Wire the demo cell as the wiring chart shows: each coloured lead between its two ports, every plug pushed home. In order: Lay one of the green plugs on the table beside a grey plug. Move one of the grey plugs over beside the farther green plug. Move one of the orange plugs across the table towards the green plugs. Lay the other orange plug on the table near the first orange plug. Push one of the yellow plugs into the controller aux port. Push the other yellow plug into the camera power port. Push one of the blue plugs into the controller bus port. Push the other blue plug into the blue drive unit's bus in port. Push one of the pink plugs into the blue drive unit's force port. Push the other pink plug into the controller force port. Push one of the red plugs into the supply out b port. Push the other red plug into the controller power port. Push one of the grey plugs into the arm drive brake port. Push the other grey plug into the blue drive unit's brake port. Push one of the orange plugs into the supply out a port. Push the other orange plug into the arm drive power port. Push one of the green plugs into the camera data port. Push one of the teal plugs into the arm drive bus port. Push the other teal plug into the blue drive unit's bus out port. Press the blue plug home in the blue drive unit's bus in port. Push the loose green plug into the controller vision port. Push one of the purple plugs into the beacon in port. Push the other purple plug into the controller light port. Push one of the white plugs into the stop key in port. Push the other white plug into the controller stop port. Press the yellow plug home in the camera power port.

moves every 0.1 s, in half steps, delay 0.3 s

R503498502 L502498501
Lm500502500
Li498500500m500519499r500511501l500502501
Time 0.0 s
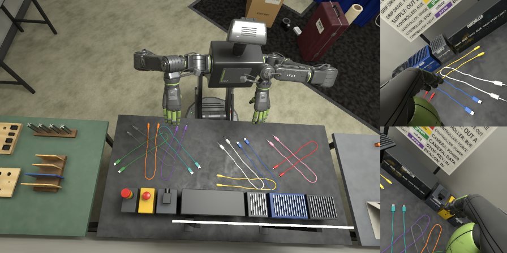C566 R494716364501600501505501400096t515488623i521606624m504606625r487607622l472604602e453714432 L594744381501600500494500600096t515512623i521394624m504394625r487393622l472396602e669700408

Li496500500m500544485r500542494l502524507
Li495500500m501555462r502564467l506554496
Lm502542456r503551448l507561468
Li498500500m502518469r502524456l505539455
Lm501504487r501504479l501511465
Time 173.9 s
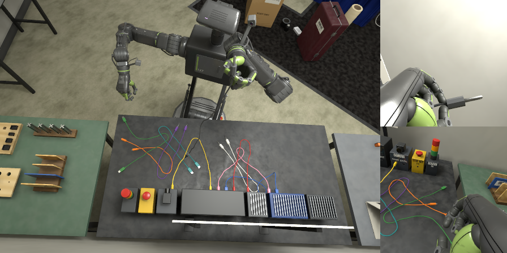C566 R440757406535593487465500406004t517533606i518561608m506544574r490540566l479539559e423740506 L536616338434463435430500571000t517463606i519446608m506455563r490457557l478458551e605684376

B484561500
B485557500
B486550500
B488543499
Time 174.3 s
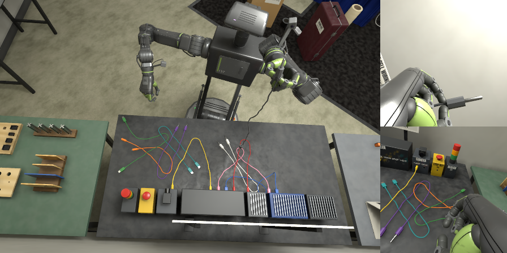C566 R470757406535593487465500406004t517533606i518561608m506544574r490540566l479539559e453740506 L566616338434463435430500571000t517463606i519446608m506455563r490457557l478458551e634683376

B490535499
B493526500
B495518500
hold
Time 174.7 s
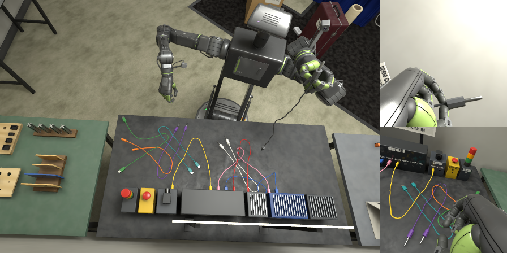C566 R494757405535593487465500406004t517533606i518561608m506544574r490540566l479539559e476740506 L590616337434463435430500571000t517463606i519446608m506455563r490457557l478458551e657683375

hold
hold
hold
hold
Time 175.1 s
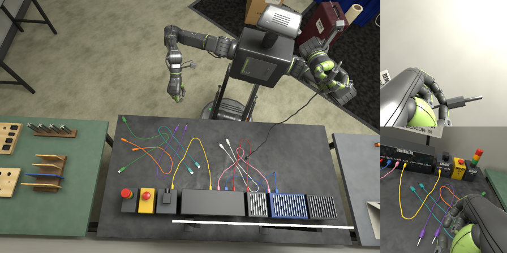C566 R502757405535593487465500406004t517533606i518561608m506544574r490540566l479539559e485740506 L599616337434463435430500571000t517463606i519446608m506455563r490457557l478458551e665683375

hold
hold
hold
hold
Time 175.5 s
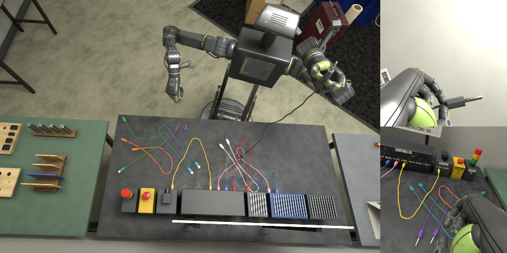C566 R500757405535593487465500406004t517533606i518561608m506544574r490540566l479539559e484740506 L596616337434463435430501571000t517463606i519446608m506455563r490457557l478458551e665683375

hold
hold
hold
hold
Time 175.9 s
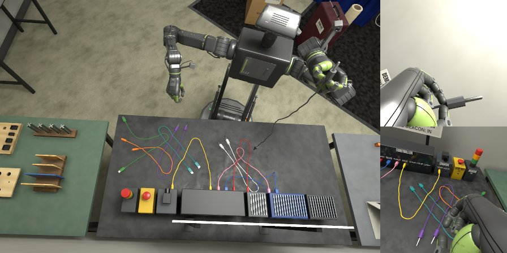C566 R501757405535593487465500406004t517533606i518561608m506544574r490540566l479539559e485740506 L597616337434463435430500571000t517463606i519446608m506455563r490457557l478458551e665683375

L513500503
L522502504501498498500
L534504506504498495500
L544504509506498495500
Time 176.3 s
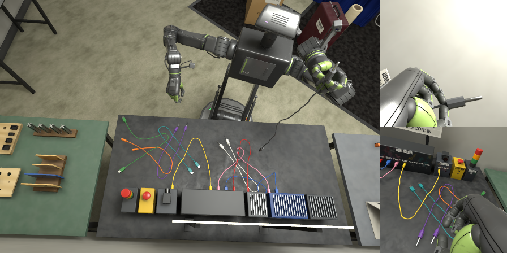C566 R501757405535593487465500406004t517533606i518561608m506544574r490540566l479539559e485740506 L597616337434463435430500571000t517463606i519446608m506455563r490457557l478458551e665683375

L558508510506496495500
L570512511508494493500e551504506
L583516511510494490500e561504512
L595518515511492489500t502494498i501506497e567508514
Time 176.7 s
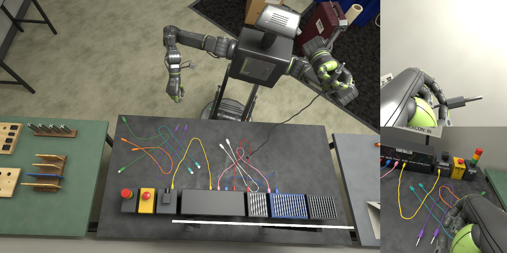C566 R501757405535593487465500406004t517533606i518561608m506544574r490540566l479539559e485740506 L601617338434466433429501570000t517463606i519446608m506455563r490457557l478458551e670684375

L606524517514490488500t502493497r500500499e573514516
L612534516515490487500i501507496e578522520
L606554514517490485500t501492496i501508495m500500499e582534521
L591576510518490486500t502491496i502509495e576542519
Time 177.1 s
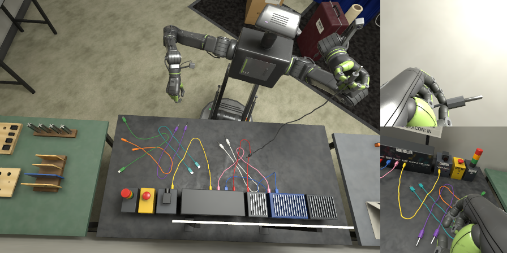C566 R501757405535593487465500406004t517533606i518561608m506544574r490540566l479539559e485740506 L620622340435476427425500566000t517463606i519447608m506455563r490457557l478458551e683686377

L569596496518490486500t502490495e567552514
L552608479518490486500i501509494e559558513
L550608465519490489500i496507495e555560517
L556604460519490489500e556558526
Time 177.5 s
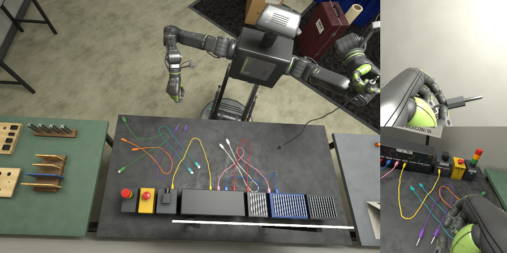C566 R501757406535593487465500406004t517533606i518561608m506544574r490540566l479539559e485740506 L642634343440491421420500561000t517462606i520447608m507455563r490457556l478458551e700693381

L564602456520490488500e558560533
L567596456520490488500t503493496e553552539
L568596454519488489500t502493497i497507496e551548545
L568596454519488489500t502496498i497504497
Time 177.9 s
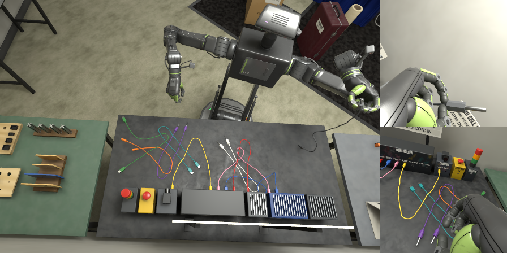C566 R501757406535593487465500406004t517533606i518561608m506544574r490540566l479539559e485741506 L653658336446508416416500554000t516461606i523447608m507455562r490457556l478458551e713706385

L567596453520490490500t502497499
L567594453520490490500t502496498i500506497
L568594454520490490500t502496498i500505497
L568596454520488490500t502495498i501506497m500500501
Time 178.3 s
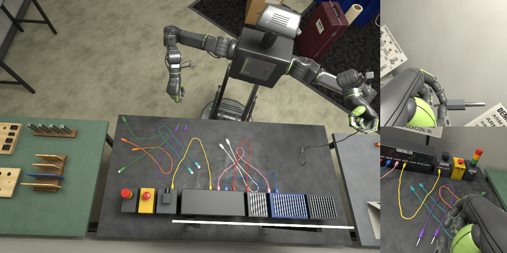C566 R501757406535593487465500406004t517533606i518561608m506544574r490540566l479539559e485741506 L668680326454524414412500547000t515461606i520447608m507455562r490457556l478458551e724717395

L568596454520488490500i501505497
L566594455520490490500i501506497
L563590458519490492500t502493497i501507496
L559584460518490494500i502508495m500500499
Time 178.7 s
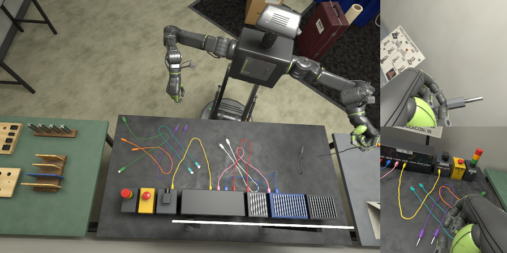C566 R501757406535593487465500406004t517533606i518561608m506544574r490540566l479539559e484741506 L681699318461538416409500542000t516462606i519446608m507455562r490457556l478458551e730723404

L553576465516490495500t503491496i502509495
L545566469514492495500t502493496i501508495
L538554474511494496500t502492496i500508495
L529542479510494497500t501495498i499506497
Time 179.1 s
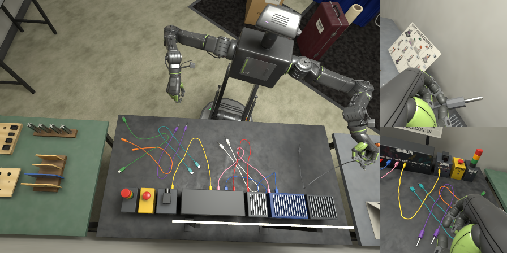C566 R501757406535593487465500406004t517533606i518561608m506544574r490540566l479539559e485741506 L697723307471554421406500534000t516462606i519447608m507455563r490457556l478458551e732726408

L516522489t502496498i500505497
Lm500500501
L500498503501500498500t502495498
hold
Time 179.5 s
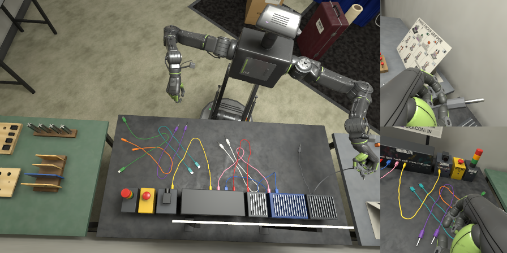C566 R501757405535593487465500406004t517533606i518561608m506544574r490540566l479539559e484741506 L706735302476561424405500530000t516462606i521447608m507455562r490457556l478458551e732727407

L500498500500500500500
L500498500
hold
L499502502
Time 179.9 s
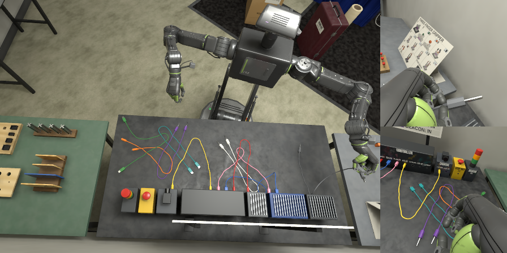C566 R501757406535593487465500406004t517533606i518561608m506544574r490540566l479539559e484741506 L707737301478562425404500529000t516463606i519447609m507455563r490457556l478458551e732727406

L495522506506496499500
L490548513512492497500
L486570517518488494500e494504482
L484582521522484494500e492504478
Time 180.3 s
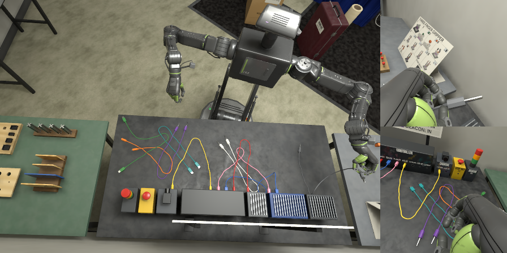C566 R501757406535593487465500406004t517533606i518561608m506544574r490540566l479539559e484741506 L707737301478563425404500529000t516463606i519447609m507455563r490457556l478458551e732727406

L482592524524482496500
L482598524525482497500
L480600522525484497500
L481600518527484498500
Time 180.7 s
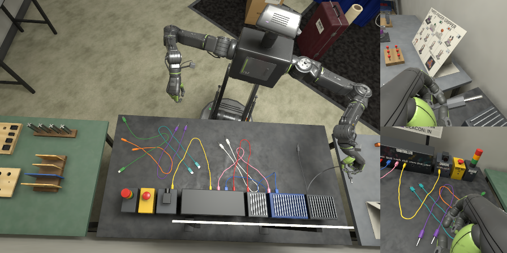C566 R501757405535593487465500406004t517533606i518561608m506544574r490540566l479539559e485740506 L704754305487573433402500519000t516463606i519447609m507455563r490457556l478458551e730728403

L483600515527482498500
L484598511527482498500e465526457
L486592502524484498500e462522458
L488582493520486500500
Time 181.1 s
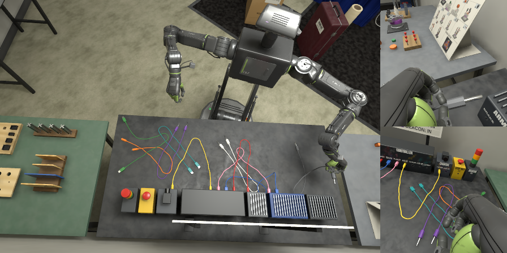C566 R501757406535593487465500406004t517533606i518561608m506544574r490540566l479539559e485740506 L701776310496585447400499506000t516463606i519447609m507455563r490457556l478458551e726733396

L492568484512492501500t502493497i501506496
L496552479504498501500t502492496i502507495
L500528487t502491496i502508495
L500508497500500500500t502491495i502509494
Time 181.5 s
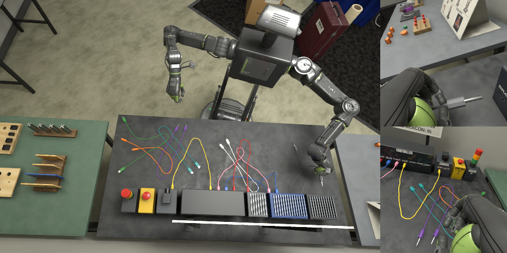C566 R501757405535593487465500406004t517533606i518561608m506544574r490540566l479539559e485740506 L698796310502592462400500494000t516463606i519447609m507455563r490457556l478458551e717738387

Lt502492496i500508495m500500499
Lt501495498i499505497
hold
Lm500500501
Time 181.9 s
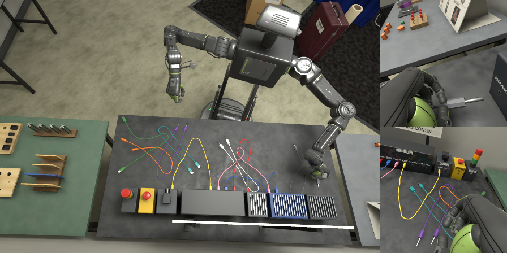C566 R501757405535593487465500406004t517533606i518561608m506544574r490540566l479539559e485740506 L698802308502593463400500494000t516462606i520447608m507455563r490457556l478458551e714741384

L497502488503494500500t502495498
L494510465510486500500
L489510459510484500500
L493504469
